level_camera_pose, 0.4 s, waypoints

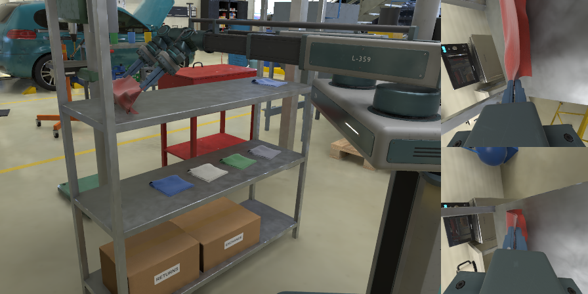R -378 240 1470, -66 67 -33, 60 74 30, 2. L -262 239 1246, -67 67 -33, 59 75 30, 2. Camera 1280, 1 34 94, 100 -3 0
R405560617434567467560574530002 L435560562433567467559575530002

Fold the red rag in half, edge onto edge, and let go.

R424575627467593483583537541000 L453575571466593483583538541000
